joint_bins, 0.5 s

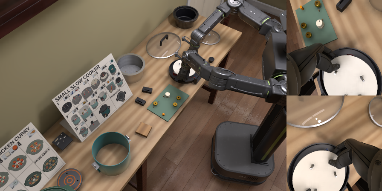R joints 101 43 -119 99 89 -63 158, 544 -179 47, 23 60 -77, -10 -77 -63, 8, tips 12 27 104, 18 50 105, 4 46 106, -11 48 102, -23 48 92. L joints 98 4 -117 71 100 -64 147, 566 -58 48, 1 -61 -80, -18 -78 59, 9, tips 13 -27 104, 18 -52 106, 3 -46 106, -11 -49 103, -24 -47 92. Torso joints 730. Base. Camera 565 1148 1399, 12 -59 -80, -98 -19 0

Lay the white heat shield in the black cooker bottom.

128 128 128 128 128 128 129 58 128 122 128 128 134 128 128 133 128 128 133 128 128 133 128 128 128 128 128 128 128 128 58 128 135 128 128 123 128 128 123 128 128 123 128 128 124 128 128 128 128 128
